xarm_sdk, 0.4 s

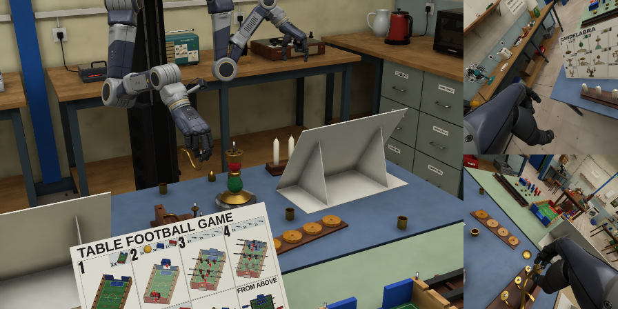R 548 -320 257, 3 1 -100, 99 -10 3, 15, tips 15 30 124, 24 60 126, 5 59 124, -10 43 56, -22 42 51. L 303 400 367, 1 0 -100, -88 -47 0, 43, tips 15 -7 124, 15 -87 126, 6 -44 74, -10 -40 66, -21 -39 60. Base. Camera 1548 -1180 811, -66 64 -39, 71 71 -3
right.set_servo_cartesian([548.5, -320.3, 257.2, 178.1, -1.0, 84.5])
right.set_gripper_position(133)
right.move_thumb(15.2, 29.7, 123.8)
right.move_index(24.1, 60.3, 125.7)
right.move_middle(5.4, 59.1, 124.5)
right.move_ring(-10.3, 42.7, 55.8)
right.move_little(-22.0, 42.1, 50.7)
left.set_servo_cartesian([303.0, 399.7, 367.2, -179.7, -0.1, -61.9])
left.set_gripper_position(380)
left.move_thumb(14.9, -7.2, 124.2)
left.move_index(14.9, -86.6, 125.8)
left.move_middle(6.2, -43.6, 74.2)
left.move_ring(-9.8, -40.3, 66.3)
left.move_little(-21.1, -38.8, 59.5)
base.move(0.0, 0.0, 0.0)

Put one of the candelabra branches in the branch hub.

right.set_servo_cartesian([553.6, -305.9, 260.7, 177.9, -1.2, 67.5])
right.set_gripper_position(0)
right.move_thumb(18.4, 53.2, 114.9)
right.move_index(21.1, 45.4, 119.9)
right.move_middle(5.4, 50.2, 120.5)
right.move_ring(-10.5, 43.0, 55.7)
right.move_little(-21.6, 42.1, 50.6)
left.set_servo_cartesian([303.0, 399.8, 367.1, -179.7, -0.2, -61.9])
left.move_thumb(14.9, -6.9, 124.3)
left.move_index(14.9, -86.8, 125.8)
left.move_middle(6.2, -43.6, 74.3)
left.move_ring(-9.9, -40.3, 66.3)
left.move_little(-20.8, -38.9, 59.6)
base.move(-0.1, 0.0, 0.0)
